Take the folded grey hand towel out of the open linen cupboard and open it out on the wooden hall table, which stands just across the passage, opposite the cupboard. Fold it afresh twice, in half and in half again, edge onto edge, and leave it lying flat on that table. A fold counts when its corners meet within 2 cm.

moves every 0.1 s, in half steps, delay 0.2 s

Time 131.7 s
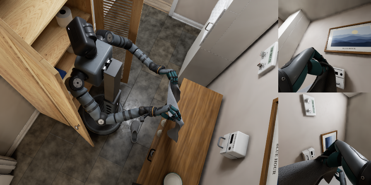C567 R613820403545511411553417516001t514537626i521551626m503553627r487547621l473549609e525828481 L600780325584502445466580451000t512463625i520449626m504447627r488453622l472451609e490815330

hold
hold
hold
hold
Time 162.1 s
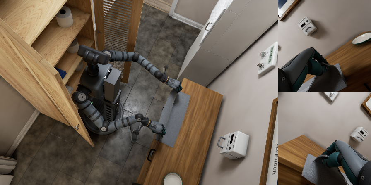C567 R637873415555581478574441468001t514536626i521551626m504553627r487547621l473549609e545864475 L597872319554580474426560531000t513464625i520450626m504448626r488453622l473451609e493870330

hold
hold
hold
hold
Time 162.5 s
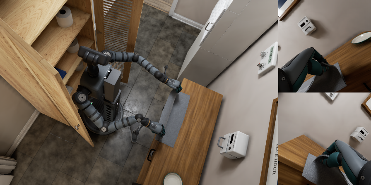C567 R637873415555581478574441468001t514536626i521551626m504553627r487547621l473549609e545864475 L597872319554580473427560531000t513464625i520450626m504448626r488453622l473451609e493870330

hold
R506530494497500499500 L507536496503500497500
R518560490494498496500 L518570492504500494500
R523570488 L523580488503496495500
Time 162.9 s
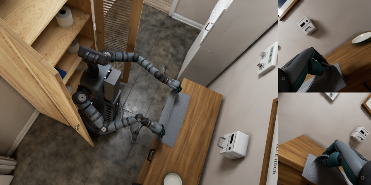C567 R638875415555580477574440468001t514536626i521551626m504553627r487547621l473549609e544865474 L598874319555580474427561532000t513464625i520450626m504448626r488453622l473451609e493871331

R523564488499500498500 L523566488499492498500
R518550490 L518552490500492500500
R511536494 L511536494499492498500
R507522496 L506524494500492500500
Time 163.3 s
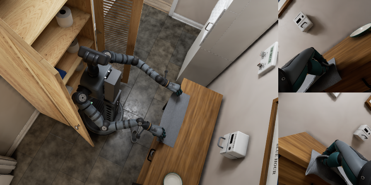C567 R643890412556579476573439469001t514536626i521551626m504553627r487547621l473549609e544870467 L603889316557579478427561529000t513464625i520450625m504448626r488453622l473451609e494874334

R507516496 L508520491501494502500
R517514493 L517518488501494502500
R528514489 L525516486501492502500
R534514487 L528516483501490502500
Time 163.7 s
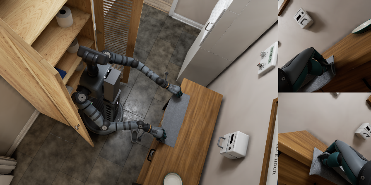C567 R645891411557579476572438469001t514536626i521550626m504552626r487547621l473549609e545869463 L606891316560578481426563525000t513464625i520450625m504448626r488453622l473451609e495873334

R531514486501498502500 L530516482501490504500
R524514490 L523516486499490504500
R517512494500498500500 L515514487499494503500
R516508499e498496456 L511512488501496502500e518490522
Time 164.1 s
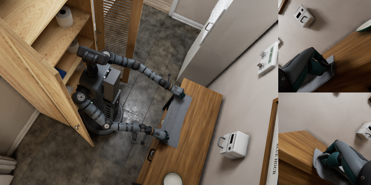C567 R652891408557579476573438470001t514536626i521551626m504552626r487547621l473549609e547863454 L612891313561578486424562518000t513464625i520450625m504447626r488453622l473451609e500865335

R514510498e495500451 L510514491501494502500e517500528
R506514498501498502500 L504514494e514500523
R498514501 Le506500511
hold
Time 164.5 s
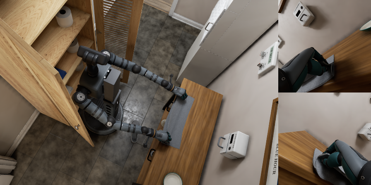C567 R655891407557579477573438470001t514536626i521551626m504552626r487547621l473549609e547862446 L615891312562578489424563516000t513464625i520450625m504447626r488453622l473451609e503863339

hold
L496514499
hold
hold
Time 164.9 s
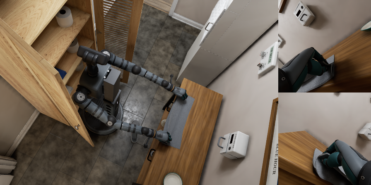C567 R655891407557578477573438471000t514536626i521551626m504552626r487547621l473549609e547862446 L615891312562578488424563516000t513464625i520450625m504447626r488453622l473451609e504863340

hold
hold
R490482508499500498500 L490484501499500503500
R481452513499502496500e496528560 L482452504498502501500e476516470
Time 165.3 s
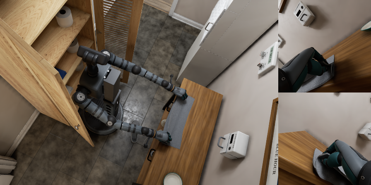C567 R655891407558578477573438471000t514536626i521551626m504552626r487547621l473549609e547862446 L615891312562578488424563516000t513464625i520450625m504447626r488453622l473451609e504863340

R466428519498500492500e496518577 L471428509497510497500e471516468
R450420520495500491500e495506582 L459416517498518492500e474512473
R438426524495500491500e491500581 L450418522497522490500e478510478
R433436526498500492500 L445424524497522490500
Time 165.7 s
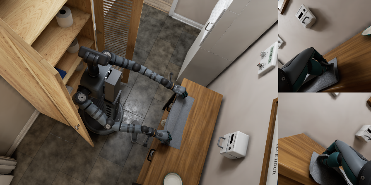C567 R650881410560576476570435471001t514536626i521551626m504552627r487547621l473549609e546867462 L611880313562577484425564518000t513464625i520449626m504447627r488453622l473451609e497868333

R437466525e482502562 L439458526499520496500
R442502521501500502500e482500554 L437498525501518502500
R459530515502500506500e484506535 L452532520502514506500e480522496
R478540509502500508500e490510514 L470552512504510507500e486512496
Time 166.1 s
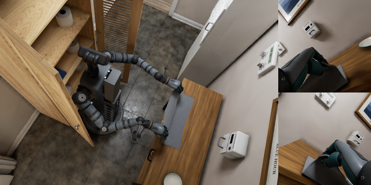C567 R637870415564573474567431472001t514536626i521551626m504552627r487547621l473549609e542868478 L599868318562573473432568528000t513464625i520449626m504447627r488453622l473451609e492873331

R490530503502500506500e496508501 L485540505504506505500
R494512500 L494516502501502504500
R496500499501500502500
hold
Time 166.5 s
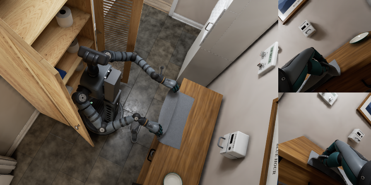C567 R632877417561576475570435471001t514536626i521551626m504552627r487547621l473549609e540869480 L593876320558576471432565534000t513464625i520449626m504447627r488453622l473451609e490875330

hold
hold
hold
R498500501 L497500499
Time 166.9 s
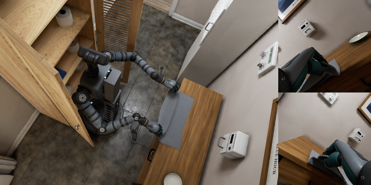C567 R632877417560576476571435471001t514536626i521551626m504552627r487547621l473549609e541869480 L593876320557577471431564534000t513464625i520449626m504447627r488453622l473451609e490875330

R500500500 L497502499
hold
hold
hold
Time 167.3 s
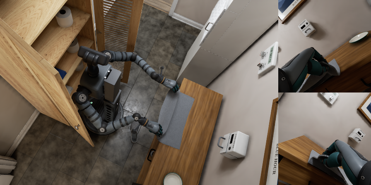C567 R633877417560576476571435471001t514536626i521551626m504552627r487547621l473549609e541869480 L593876320557577471431564534000t513464625i520449626m504447627r488453622l473451609e490875330

hold
hold
hold
hold
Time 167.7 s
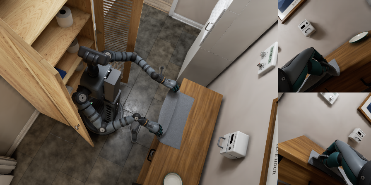C567 R633877417560576476571435471001t514536626i521551626m504552627r487547621l473549609e541869480 L593876320557577471431564534000t513464625i520449626m504447627r488453622l473451609e490875330

Le504508511
Le504516520
R492498501499500498500 L494498502499502498500e503520522
R471488509496500489500e486506521 L482492508494510489500e495528525
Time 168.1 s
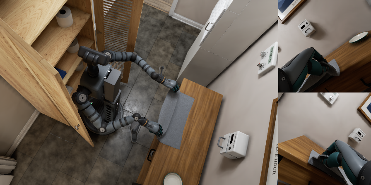C567 R633877417560576476571435471001t514536626i521551626m504552627r487547621l473549609e541869480 L593876320557577471431564534000t513464625i520449626m504447627r488453622l473451609e490877332

R451480518494498481500e476506542 L467490515491518480500
R442496521494496483500e472504545 L460502519492518482500
R451520516496496489500e478502535 L463520516495514491500
R482542504500498500500e494502508 L483540506500506500500
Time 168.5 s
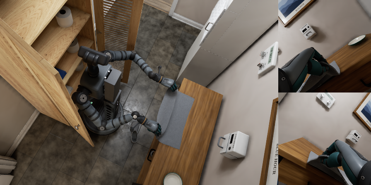C567 R626875420567569474565428474001t514536626i521551626m504552627r487547621l473549609e536870488 L589875322561569462441572537000t513463625i520449626m504447627r488453622l473451609e487884337

R518554490503500510500e512502479 L507552496505498509500
R550546478506502517500 L534548483507488517500
R568532470508504518500 L555534474510480518500
R574522468507504515500 L562524469509478514500
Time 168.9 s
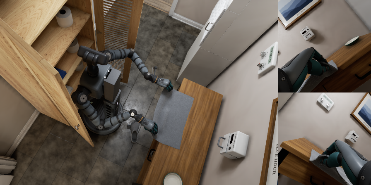C567 R625885420566571475566430474001t514536626i521551626m504552627r487547621l473549609e537870485 L588884323559571462440570539000t514464625i520449626m504448627r488453622l473451609e486885338

R569516471504504511500 L560518470507478508500
R550512480 L543514478503480503500
R531510486 L528512483500484500500
R520510489 L520512485500490500500
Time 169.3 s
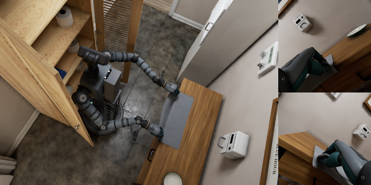C567 R641890413557579477573438470001t514536626i521551626m504552626r487547621l473549609e545865471 L601890317556579475428562532002t513464625i520448626m504446627r488453622l473451609e493877335

R518508490 L521512487500494500500
R522508491 L525512486499494498500
R528508489 L530514484499492498500
R530506488 L530516484500488500500
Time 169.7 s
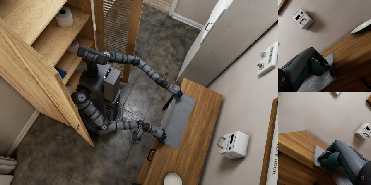C567 R645891411557578476572438470001t514536626i521551626m504552626r487547621l473549609e547864465 L605890316558579480426561526002t511463625i520449626m504444629r488453622l473451609e496872335

R530502490502498499500e502500442 L526514483501486502500
R531496492501496497500e499508431 L522514482501486502500e527472519
R522504491500498500500e494504430 L520512483500488500500e529482531
R509510495e495500453 L509512489e520488523
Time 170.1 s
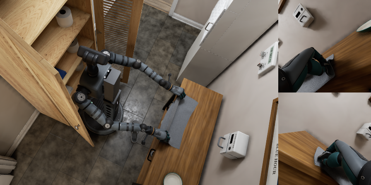C567 R652891408558578477573438470001t514536626i521551626m504552626r487547622l473549609e548863453 L612891313559579486423561519001t511462624i520448626m504443629r487452622l473451609e501865337

L498512494
hold
hold
L493512498498500501500
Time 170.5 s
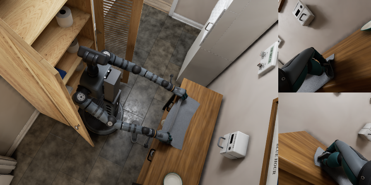C567 R655891407558578477573438471001t514536626i521551626m504552626r487547622l473549609e547863447 L615891311561579489423562516001t510461624i520448626m504443629r487452622l473450609e504863339

hold
R495498504 L492504501498502501500
R487476506499500498500 L486482502497504499500
R482456510498500494500e499514549 L478458503496508495500e477524480
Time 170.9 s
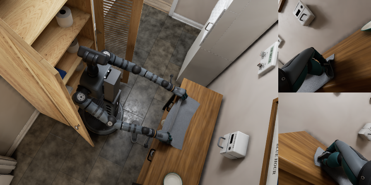C567 R655891407558578477573438471001t514536626i521551626m504552626r487547622l473549609e547863448 L615890312561578488423562516000t510461624i520448626m504443629r487452622l473450609e503864339

R471440516498500492500e500508563 L465440509496512493500e471524476
R459440515496502493500e496506564 L457432516497514490500e472522480
R466460511e495504542 L468452512498512492500e484512488
R484486503499500498500e499498511 L487482504
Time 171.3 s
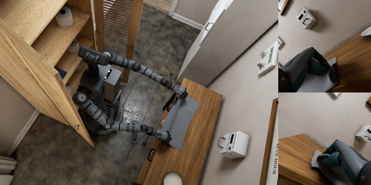C567 R651881409561576476570435471001t514536626i521551626m504552626r487547622l473549609e546866461 L610881313562576482427565520000t511461624i520448626m504445628r488452622l473451609e497870334

R497500499
hold
hold
hold
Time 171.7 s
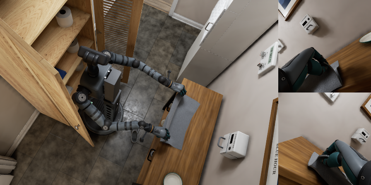C567 R648878410562575475569434472001t514536626i521551626m504552626r487547622l473549609e546866463 L608877314563574479429567522000t511461624i520448626m504445628r488453622l473451609e496871334

hold
hold
hold
hold
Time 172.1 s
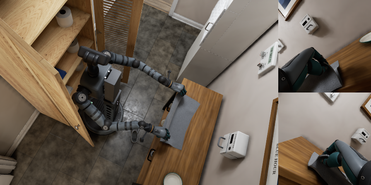C567 R648878410562575475569433472001t514536626i521551626m504552626r487547622l473549609e546866463 L608877314563574479429567522000t511461624i520448626m504445628r488453622l473451609e496871334

hold
hold
hold
R468506493501502502500 L478504524503502501500e490508495
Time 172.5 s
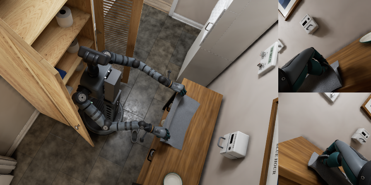C567 R648878410562575475569433472001t514536626i521551626m504552626r487547622l473549609e546866463 L608877314563574479429567522000t511461624i520448626m504445628r488453622l473451609e496871334

R443516487501506502500e485522532 L461510548e478516484
R432528480501508504500e485520532 L457528560504498505500e475520487
R438540470502508508500 L468548563504494507500e484522501
R468542460502508508500 L502554550502488508500e502512514
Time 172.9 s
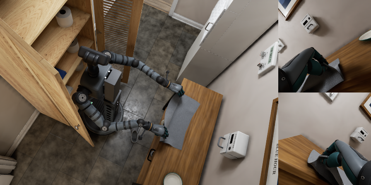C567 R638882408559576473569435469000t514536626i521551626m504552626r487547622l473549609e543870469 L602880322562576480428565523000t511461624i520448626m504445628r488453622l473451609e492874331

R500538454502506506500 L535548529502484506500
R515530463503504503500 L545534510501486504500
R517520475502504499500 L538524500500488500500
R513514487 L524514496499492498500
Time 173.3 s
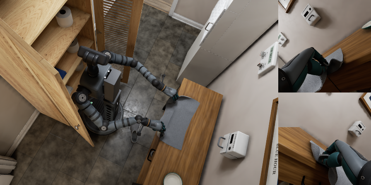C567 R636890399555579472570439465000t514536626i521551626m504552626r487547621l473549609e543872464 L607890330560579487423561517000t511461624i520449626m504445628r488453622l473451609e495874335

R512512492 L515510495500494500500
R518512492 L518506490500494500500
R526510489501500502500 L523506488
R530510488 L525508488502496499500
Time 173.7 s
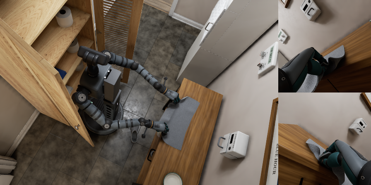C567 R640891397555578471569438464000t514536626i521551626m504552626r487547621l473549609e544870459 L612892329561578490423562512000t511461624i520449626m504445628r488453622l473451609e498870337

R530512490501500502500 L523506488501494497500
R529510491 L522506489499494496500e524482528
R525508492e500482443 L520506489499496496500e524490536
R514510498e497496457 L510504492499500496500e516494524
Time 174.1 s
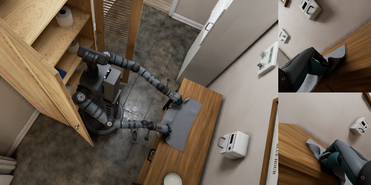C567 R646891394555578471569438464000t514536626i521551626m504552626r487547621l473549609e547864450 L617892327563578493423563510000t511461624i520449626m504445628r488453622l473451609e504865341

Le506498511
R497510503
hold
R495508504 L494504502
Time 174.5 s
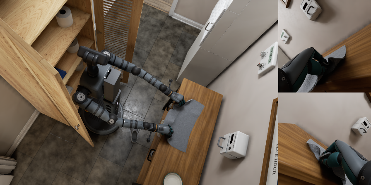C567 R649891393555578471569438464000t514536626i521551626m504552626r487547621l473549609e546863445 L620892326565576493425565509000t511461624i520449626m504445628r488452622l473451609e505864344

R494490513500498500500 L487486498501506502500
R490470522499496498500 L476466491501514504500e482526489
R483460537498494494500e498520551 L463454483498520501500e477528480
R472464557497492490500e492526572 L439458476499528496500e464536474
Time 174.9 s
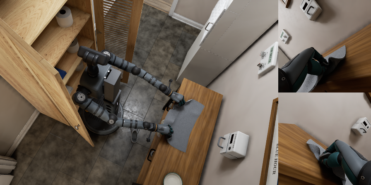C567 R649890394555578471570438464000t514536626i521551626m504552626r487547621l473549609e546865449 L618890325563577491424564511000t511461624i520449626m504445628r488453622l473451609e503868342

R465482572497490490500e485528583 L422474473498534492500e454542469
R453502570498492492500e475530580 L417496483497534490500e451540472
R445522558498492492500e466534570 L417520497497530490500e453536479
R445532543495490491500e465536553 L425536510495526491500e460530486
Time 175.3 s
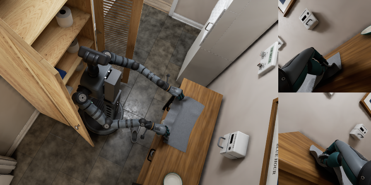C567 R643884407562574473568433470000t514536626i521551626m504552626r487547621l473549609e543872467 L605883320562574476430567526000t511461624i520448626m504445628r488453622l473451609e493877335

R452534528496492493500e469530535 L442540515496518493500e472522490
R473520513499496496500e483516514 L469526508
L492510501500502500500
L500502500
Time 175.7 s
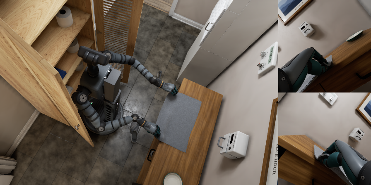C567 R632890416567570475565428475000t514536626i521551626m504552626r487547621l473549609e536878477 L590890321562569464440572535000t511461624i520448626m504445628r488453622l473451609e485882333

hold
hold
hold
hold
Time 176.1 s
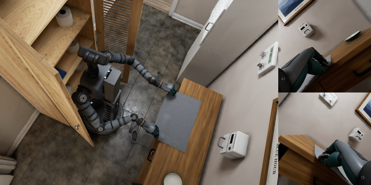C567 R633890416567570475565428475000t514536626i521551626m504552626r487547621l473549609e536878476 L591890321562570464440572535000t511461624i520448626m504445628r488453622l473451609e485882333

hold
hold
hold
hold
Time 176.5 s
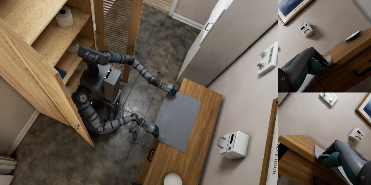C567 R633890416567570475565428475000t514536626i521551626m504552626r487547621l473549609e536878476 L591890321562570464440572535000t511461624i520448626m504445628r488453622l473451609e485882333

Rt502516494i500495498m501500498r500506501l498505501
Rt502498498i501511501m500512499r499514501l496515502
Rt501484499i500522500m500517500r500522501l499525500
Rt501481499i499523500m500521500r500522500l501522499
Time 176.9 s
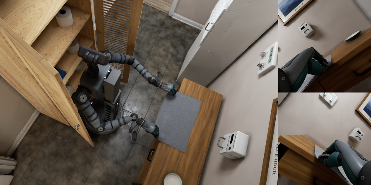C567 R633890416567570475565428475001t514536626i521551626m504553626r487550622l472552610e536878476 L591890321562570464440572535000t511461624i520448626m504445628r488453622l473451609e485882333

Rt500482500i499517499r501514499
Rt500493500i500507499r501508499l501506499
Rm500502500
Rr500502500
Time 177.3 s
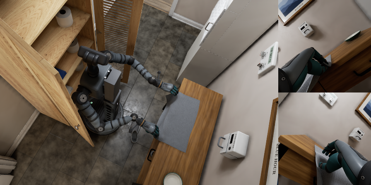C567 R633890416567570475565428475042t515518624i521575626m504575625r488573622l472576609e536878476 L591890321562570464440572535000t511461624i520448626m504445628r488453622l473451609e485882333

hold
R496500501
R481500506e496498514
R462502512e490494533
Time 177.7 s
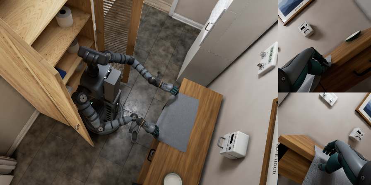C567 R632891416567570475565429475042t515518625i521575625m504575625r488575622l472577609e536878477 L591890321562570464440572535000t511461624i520448626m504445628r488453622l473451609e485882333

R449506519e489488544
R447506519501500504500e491478545
R447504513502500508500e496472539
R449498506504500511500e499474530
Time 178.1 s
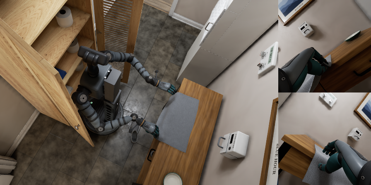C567 R624891419567570475566429475042t515518625i521575625m504575625r488575622l472577609e533876486 L591890321562570464440572535000t511461624i520448626m504445628r488453622l473451609e485882333

R465496503e501484515
hold
hold
hold
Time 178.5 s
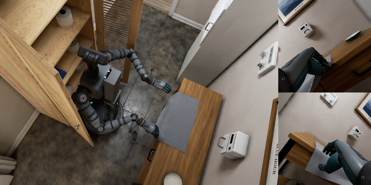C567 R616891421563574476569433474042t515518625i521575625m504575625r488575622l472577609e533872491 L591890321562570464440572535000t511461624i520448626m504445628r488453622l473451609e485882333

hold
hold
Rt501501500i500501500
Rt521511499i501516500m500507502r500502500
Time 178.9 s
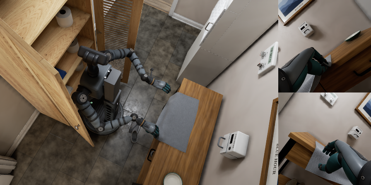C567 R616892421563574477570433474042t515518625i521575625m504575625r488575622l472577609e533872491 L591890321562570464440572535000t511461624i520448626m504445628r488453622l473451609e485882333

Rt545532490i502535494m500531502r499515501l499506499
Rt552552473i504553483m500554494r497540496l495516497
Rt532565458i504548477m500565479r496556485l490534486
Rt499559457i503530482m501547476r496547481l490537479
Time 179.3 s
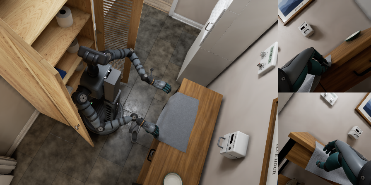C567 R616892421563574477570433474046t547535622i522599623m504593629r487584623l472580609e533872491 L591890321562570464440572535000t511461624i520448626m504445628r488453622l473451609e485882333

Rt486538472r498531480l493527481
Rt490515488i501508492m500509491
R497500499t493505498r499508492l499505494
hold
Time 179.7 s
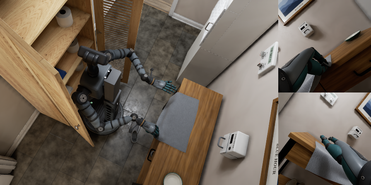C567 R616891421563574477570433474028t561601575i526638603m505650605r483640603l461619589e533872491 L591890321562570464440572535000t511461624i520448626m504445628r488453622l473451609e485882333

Rt496502500
R503508489503500510500l500501500
R510522472509502522500l500500501
R513530456512504530500l500500501
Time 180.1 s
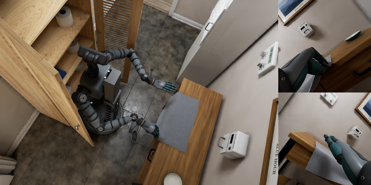C567 R616893420560576477572435473030t556604575i526643597m504653602r482645597l460623585e534872489 L591890321562570464440572535000t511461624i520448626m504445628r488453622l473451609e485882333

R511532444512506532500
R509532444512506530500t501500500
R507528451514504529500
R505526465509504522500e517504442
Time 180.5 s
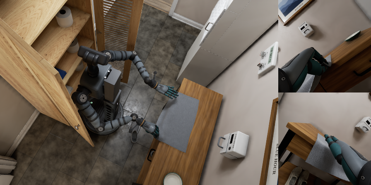C567 R618900410543589483582454466030t556604574i526643597m504653602r482645597l460623586e542868477 L591890321562570464440572535000t511461624i520448626m504445628r488453622l473451609e485882333

R503524478504502511500t497501500
R501524489t496501500
R503512495t497501500
R511508494t501500500
